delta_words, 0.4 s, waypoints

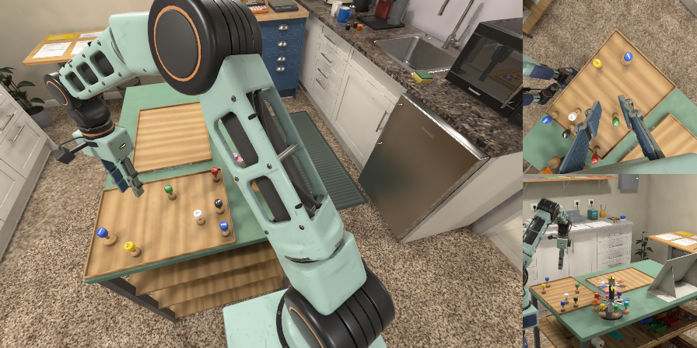R -360 507 380, -3 99 -10, -95 0 31, 40. Base. Head -15 50. Camera 704, 0 77 64, 100 0 0

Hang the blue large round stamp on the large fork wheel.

R left 112 down 50 near 72 ccw 7 B500500500 E500500
